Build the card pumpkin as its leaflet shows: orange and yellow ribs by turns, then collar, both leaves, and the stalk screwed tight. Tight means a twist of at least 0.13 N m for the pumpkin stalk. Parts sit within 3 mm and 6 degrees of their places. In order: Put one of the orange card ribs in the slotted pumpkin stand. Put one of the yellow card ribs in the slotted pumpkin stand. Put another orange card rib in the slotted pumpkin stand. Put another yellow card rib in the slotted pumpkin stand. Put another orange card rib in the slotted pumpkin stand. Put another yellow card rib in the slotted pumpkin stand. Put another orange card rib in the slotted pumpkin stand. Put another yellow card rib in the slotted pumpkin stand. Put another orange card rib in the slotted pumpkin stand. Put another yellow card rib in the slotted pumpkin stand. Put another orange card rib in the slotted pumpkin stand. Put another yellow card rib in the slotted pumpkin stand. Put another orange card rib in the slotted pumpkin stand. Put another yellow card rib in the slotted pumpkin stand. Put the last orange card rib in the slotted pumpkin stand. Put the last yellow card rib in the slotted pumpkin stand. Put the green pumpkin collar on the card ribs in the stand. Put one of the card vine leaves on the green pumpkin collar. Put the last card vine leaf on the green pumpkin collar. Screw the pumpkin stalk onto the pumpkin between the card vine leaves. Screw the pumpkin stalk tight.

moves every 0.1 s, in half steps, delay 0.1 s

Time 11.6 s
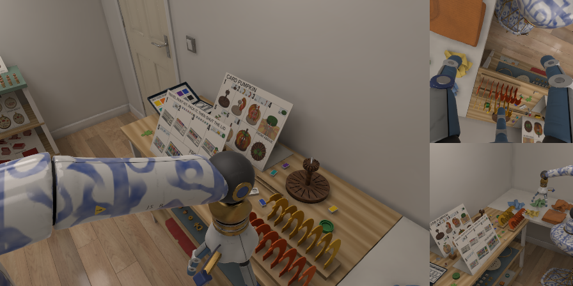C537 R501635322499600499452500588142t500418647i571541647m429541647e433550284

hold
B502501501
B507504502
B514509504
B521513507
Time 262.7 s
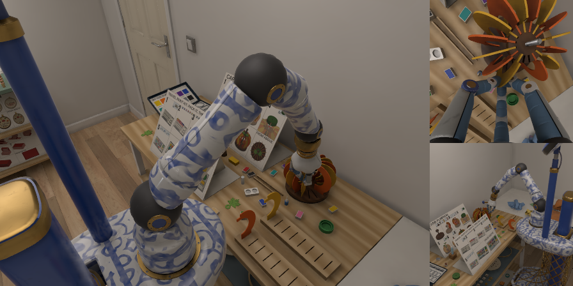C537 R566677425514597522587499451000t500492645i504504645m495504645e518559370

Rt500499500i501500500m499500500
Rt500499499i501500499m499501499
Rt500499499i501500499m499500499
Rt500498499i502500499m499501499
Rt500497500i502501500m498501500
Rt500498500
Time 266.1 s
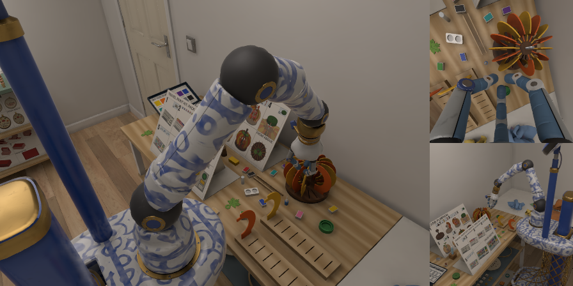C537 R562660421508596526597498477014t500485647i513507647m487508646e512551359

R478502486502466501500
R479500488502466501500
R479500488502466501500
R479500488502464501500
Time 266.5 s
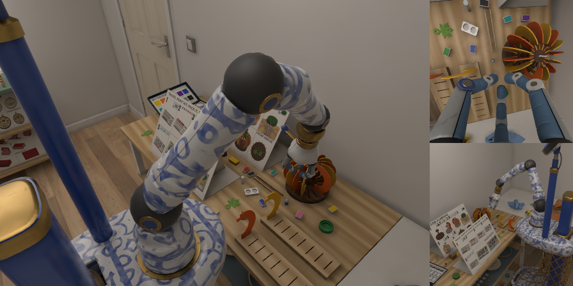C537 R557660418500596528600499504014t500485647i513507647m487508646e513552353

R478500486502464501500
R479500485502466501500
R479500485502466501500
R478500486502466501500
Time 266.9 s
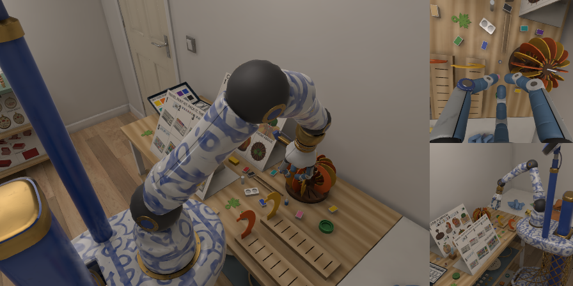C537 R552660414493596528595498530014t500485647i513507647m487508646e514553347

R482500487502466501500
R482500487499466502500
R481500486499466502500
R481498486500466503500
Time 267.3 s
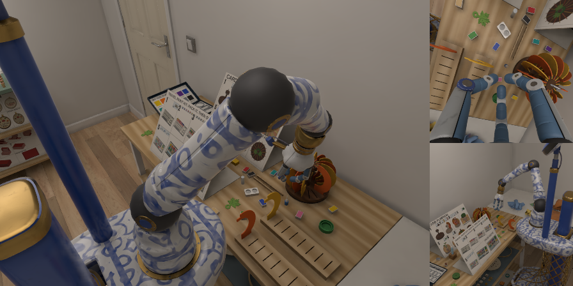C537 R547660411485595526584499554014t500485647i513507647m487508646e515554344

R481500486500466503500e514514481
R481502489500464503500
R481502489502466501500
R480500490500466500500
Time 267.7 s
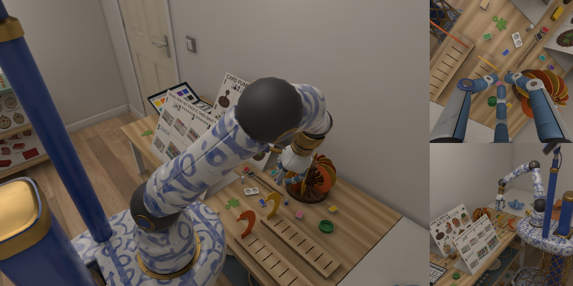C537 R543660408477595521567499575014t500485647i513507647m487508646e517557340

R478498489499466502500
R478498489500466503500
R478498486500466503500
R478500486499464502500
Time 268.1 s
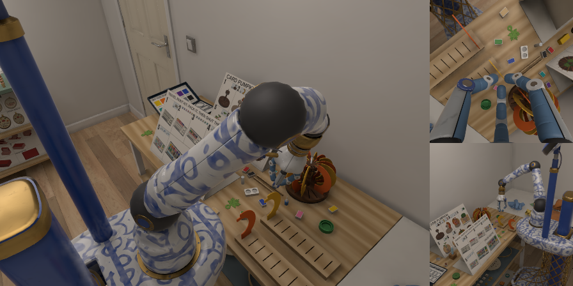C537 R538660405472595515545499589014t500485647i513507647m487508646e518558338

R477500488500464500500
R479502488502466501500
R479502488500466503500
R481500489499466502500e510510497
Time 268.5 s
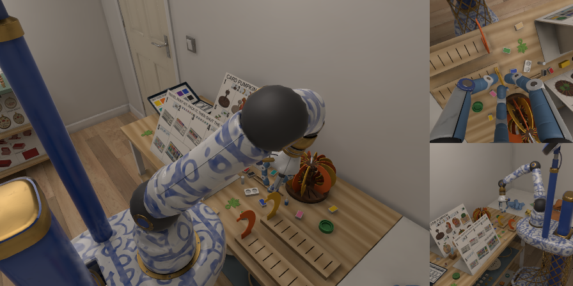C537 R533660402468595507520499598014t500485647i513507647m487508646e519559337

R479500488499466502500
R479498488499466502500
R478498489499466502500
R477498491499466502500
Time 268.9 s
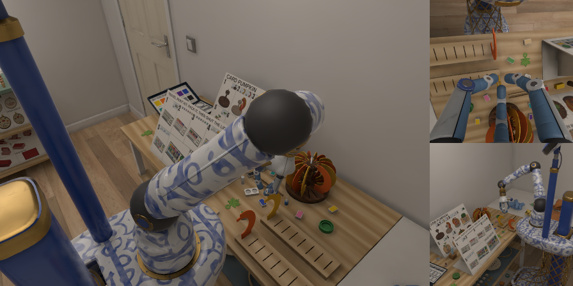C537 R529660399467594498493499600014t500485647i513507647m487508646e520560337

R478500489499466502500
R481502486499466502500
R479504488499466502500
R478504486499466502500
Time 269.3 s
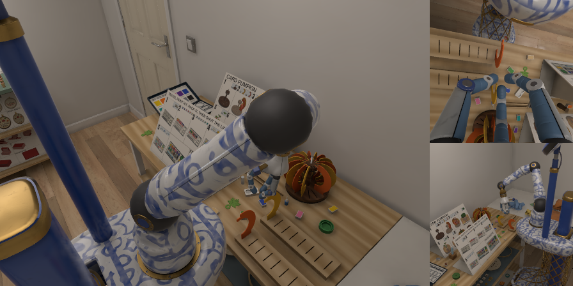C537 R524660397467594489467500594014t500485647i513507647m487508646e520560337

R479508485499468502500
R482512484499470502500e508508499
R484518488500474500500e512512501
R489526492500480500500
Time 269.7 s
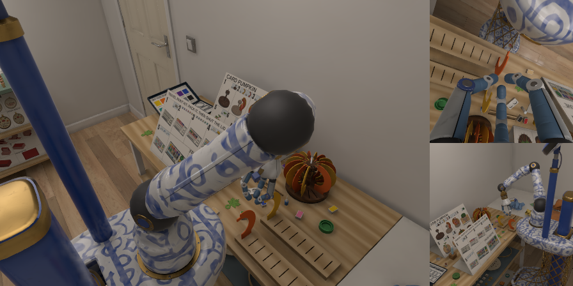C537 R520663393470594481445500584014t500485647i513507647m487508646e521561338

R492528497
R497524500500496500500
R498514499
hold
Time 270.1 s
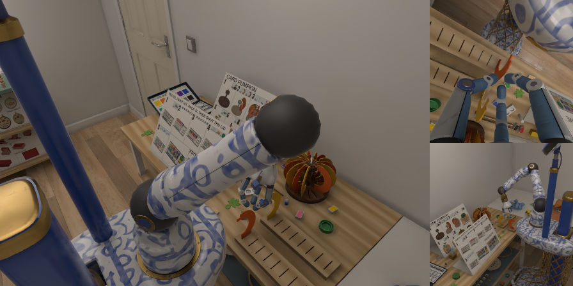C537 R519668392471593479439500579014t500485647i513507647m487508646e524564339

hold
hold
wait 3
R498516503t500497500i502501500m498501501
R495534506
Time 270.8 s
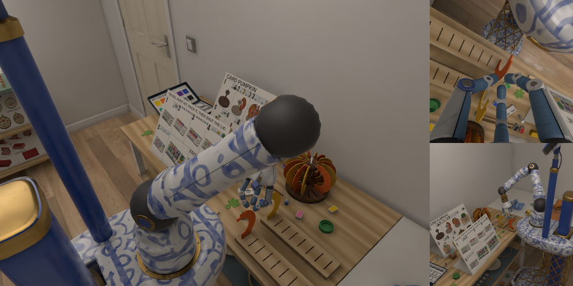C537 R518669392472594479439500579014t500485647i513507647m487508646e524564339

R498538506t500498500m498501500
R500534503500502500500i501501500
R500530500
R501524498
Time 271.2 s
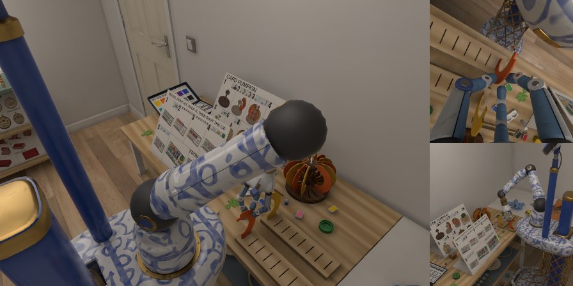C537 R518677393471593479440500580019t500482647i515509647m485509646e528568342

R503514500
R502506501
hold
hold
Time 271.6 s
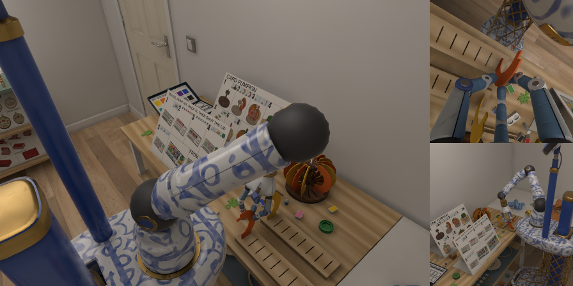C537 R518680393471593479440500580019t500482647i515509647m485509646e530570343

hold
Rt500505500i495497500m504498500
hold
Rt500505500m504498500
Rt500505500i495497500m504498500
Rt500505500i495497500m504498500
